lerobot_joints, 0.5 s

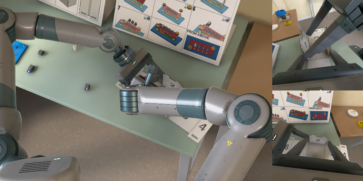R joints 109 2 -110 117 -121 84 -59, 584 80 69, 68 0 -74, 0 -100 -1, 94. L joints 90 52 -105 110 128 -37 122, 560 100 17, 0 -79 -62, -100 0 0, 91. Torso joints 556. Base. Camera 53 -283 1284, 33 32 -89, 62 -79 -5
{"right_j1.pos": 108.7, "right_j2.pos": 1.8, "right_j3.pos": -109.6, "right_j4.pos": 117.1, "right_j5.pos": -120.8, "right_j6.pos": 84.2, "right_j7.pos": -58.6, "right_grip.pos": 73, "left_j1.pos": 90.1, "left_j2.pos": 52.5, "left_j3.pos": -104.9, "left_j4.pos": 109.8, "left_j5.pos": 128.3, "left_j6.pos": -37.4, "left_j7.pos": 121.6, "left_grip.pos": 71, "t1.pos": 556.1, "forward.pos": 0.0, "left.pos": 0.0, "turn_left.pos": 0.0}

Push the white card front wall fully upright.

{"right_j1.pos": 110.5, "right_j2.pos": 2.3, "right_j3.pos": -107.9, "right_j4.pos": 117.7, "right_j5.pos": -118.5, "right_j6.pos": 84.7, "right_j7.pos": -59.4, "right_grip.pos": 73, "left_j1.pos": 90.1, "left_j2.pos": 52.5, "left_j3.pos": -104.9, "left_j4.pos": 109.8, "left_j5.pos": 128.2, "left_j6.pos": -37.3, "left_j7.pos": 121.6, "left_grip.pos": 69, "t1.pos": 556.0, "forward.pos": 0.0, "left.pos": 0.1, "turn_left.pos": 0.0}
